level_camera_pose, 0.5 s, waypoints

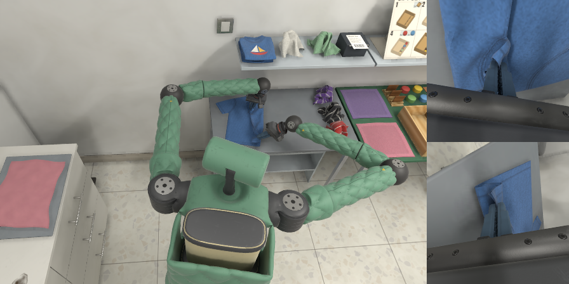R 300 1354 1082, -74 67 10, -66 -74 9, 2. L 272 1359 1317, -15 97 16, -98 -17 12, 4. Base. Camera 2120, 2 79 61, 100 -3 0
R575838521426567510434426509002 L568840579485597516402483512004 B500500500

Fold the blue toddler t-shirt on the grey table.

R577831521443582507419443512002 L573831578495599515402493517000
